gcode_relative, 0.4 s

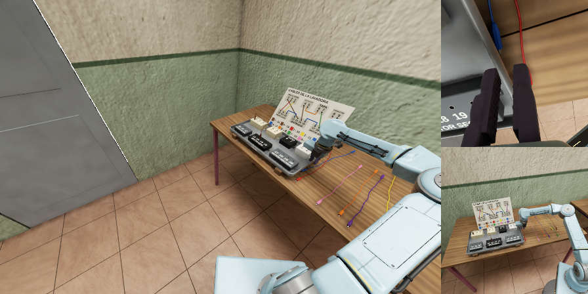R 562 -246 97, 4 -6 -100, -86 -51 -1, 13. Base. Camera 25 190 620, 76 5 -65, 6 -100 0

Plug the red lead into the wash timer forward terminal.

G91 G1 X-7.2 Y-10.8 Z-45.0 A2.6 B1.6 C-1.4 S13.1
